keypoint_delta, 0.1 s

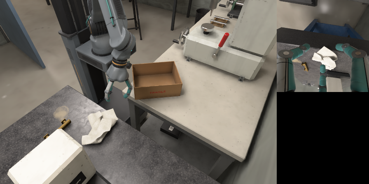R -126 597 543, -22 95 -21, 52 -7 -85, 80, tips 0 -48 147, 41 24 146, -42 24 146. Camera 771, -2 73 68, 100 3 0

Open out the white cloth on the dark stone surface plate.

R510516517468487464500485476t500500500i500500500m500500500
